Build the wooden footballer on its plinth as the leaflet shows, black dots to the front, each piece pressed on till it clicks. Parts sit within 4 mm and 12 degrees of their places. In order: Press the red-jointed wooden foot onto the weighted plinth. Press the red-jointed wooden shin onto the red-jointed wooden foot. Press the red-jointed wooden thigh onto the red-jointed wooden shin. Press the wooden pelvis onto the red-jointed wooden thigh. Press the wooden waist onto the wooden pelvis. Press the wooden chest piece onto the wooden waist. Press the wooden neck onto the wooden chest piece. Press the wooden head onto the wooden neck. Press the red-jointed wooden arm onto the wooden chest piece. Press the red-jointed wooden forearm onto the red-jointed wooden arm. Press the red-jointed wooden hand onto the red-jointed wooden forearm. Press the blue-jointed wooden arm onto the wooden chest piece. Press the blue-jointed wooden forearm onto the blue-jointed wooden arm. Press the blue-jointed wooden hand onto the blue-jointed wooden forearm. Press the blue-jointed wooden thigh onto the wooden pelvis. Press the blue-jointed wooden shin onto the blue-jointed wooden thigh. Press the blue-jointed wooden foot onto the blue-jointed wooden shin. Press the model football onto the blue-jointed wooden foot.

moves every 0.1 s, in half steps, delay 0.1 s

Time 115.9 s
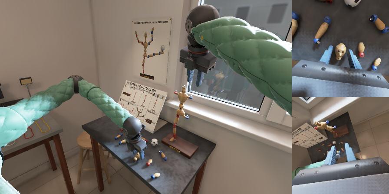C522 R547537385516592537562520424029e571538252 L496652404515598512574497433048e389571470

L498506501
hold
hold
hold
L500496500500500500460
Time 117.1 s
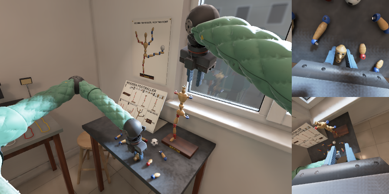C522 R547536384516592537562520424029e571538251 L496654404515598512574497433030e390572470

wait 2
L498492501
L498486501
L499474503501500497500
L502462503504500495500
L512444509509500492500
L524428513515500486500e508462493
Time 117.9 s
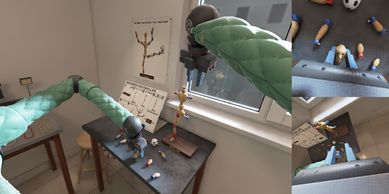C522 R547537384516592537562520424029e571538251 L497649404516598513574497433030e389570470

L536416521519500481500e508452490
L543406525524500478500e512450488
L549398531528500476500e513452487
L553394534530500473500e512450486
L554394531530500473500e515456486
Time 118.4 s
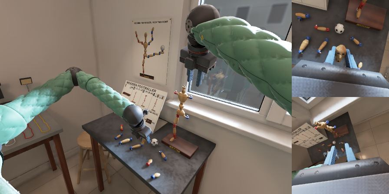C522 R547536384516592537562520424029e571538251 L507626410533589531573497432030e391556468

L552396529528500474500e517460485
L551396530528500474500e514460485
L549398531528500474500e512464486
L555392533530500473500e516462484
L557394529528500474500e522468482
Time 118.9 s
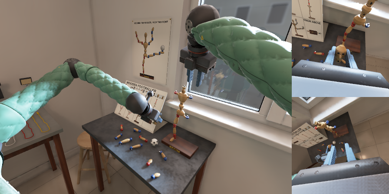C522 R547537384516592537562520424029e571538252 L522598418553567552572497431030e393543463

L557392529528500474500e522470482
L556390532530500473500e521476485
L555394530530502473500e523478484
L556398527528502474500e526480482
L557402529528500474500e530486484
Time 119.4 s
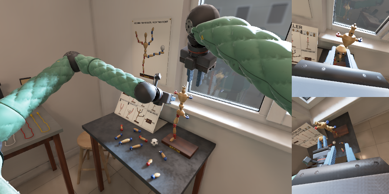C522 R547536384516592537562520424029e571538252 L538569426566537566571498430030e398533458

L555408530527500475500e533492485
L547424528523500477500e529496487
L538446524519500481500e529502490
L528468520515502486500
L517490513509502492500
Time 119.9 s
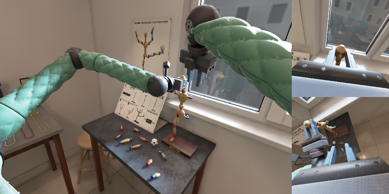C522 R547537384516592537562520424029e571538252 L553547433570507571571498430030e404528453

L510500508
L502502503
hold
hold
L497498499
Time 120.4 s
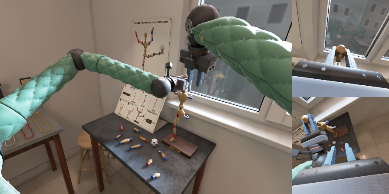C522 R547536384516592537562520424029e571538252 L556547435571501570570498429030e406530453

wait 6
L496496500
hold
L495496499
hold
hold
L496500498
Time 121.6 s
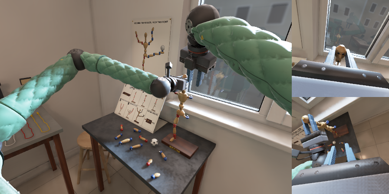C522 R547536384516592537562520424029e571538252 L556547435571501570570498429030e406530453

L498502497
L498504497502498499500
L497504499
L497504499
L497502499
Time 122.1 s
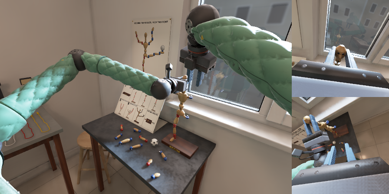C522 R547536384516592537562520424029e571538252 L556548435571501571571499429030e407531453

hold
hold
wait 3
L497502499
L497506499e510510501
L496508500e509508499
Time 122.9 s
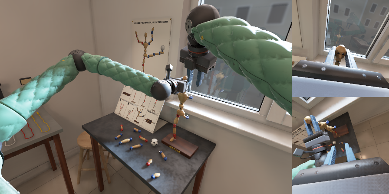C522 R547536384516592537562520424029e571538252 L556549435570501571571499430030e407531453

L496506500
L497508499498500501500
hold
hold
hold
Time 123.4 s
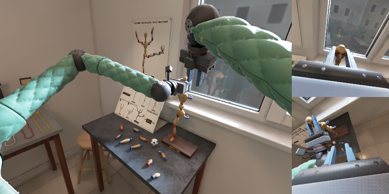C522 R546536384516592537562520425029e571538252 L556550434570500571571498430030e408531453

L497508502
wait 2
L498504501
L498502501498500501514
L496500500498500501513
hold
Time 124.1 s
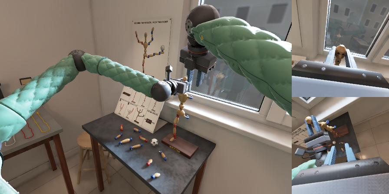C522 R547537384516592537562520424029e571538252 L556550435571501571571498429034e407531453

hold
hold
L494496494
L490498492
L482500485
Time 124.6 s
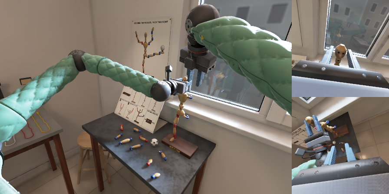C522 R546536384516592537562520424029e571538252 L556550434570501571571498430043e407531453

L473500479497498499500e503502501
L464508479492494498500e504506502
L456520485485488498488e506516506
L452536498477482497500e508530509
L455546511472478496500e510540513
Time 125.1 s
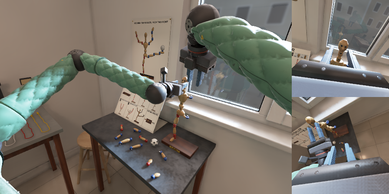C522 R546536384516592537562520424029e571538252 L548553430567505574574493433043e406531454

L457554519470476497500e509546515
L456556520470476497500e508548516
L456558520469474495500e506552517
L457556519469474495500e505550516
L458558516470476497500
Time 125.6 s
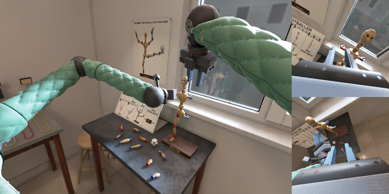C522 R547536384516592537562520424029e571538252 L537568435551525582586475455031e406541458

L460558515470476497500
L460558515467476496500e500558516
L463558515467476496500e498556515
L463556513470476497500e499558514
L464558510470476497500e496536509
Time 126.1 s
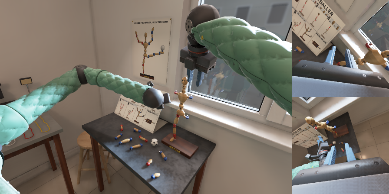C522 R547536384516592537562520424029e571538252 L527585440533548581592464484031e404554463

L464558510469476495500e490516506
L466556509469476495500e487506505
L466556506470476497500e485506507
L466554502470474497500e489526509
L467556499467474496500e485548514
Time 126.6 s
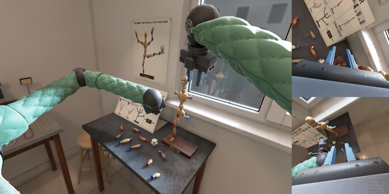C522 R546536384516592537562520424029e571538252 L517602443518569570591461516031e400558465

L468556501467476496500
L471552501469478495500
L471552499469476495500
L473550498470476497500
L475550497470476497500
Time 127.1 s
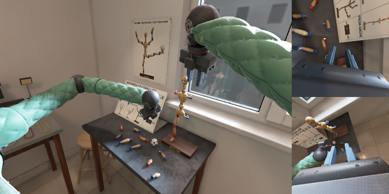C522 R547537385516592537562520424029e571538252 L510616443507585552583466544031e394572469

L475548497469476495500e479552508
L476548496469478495500e477550509
Re502504511 L478546495469478495500e477550504
L480546493470476497500e477556504
L484538493473478498500e485546502
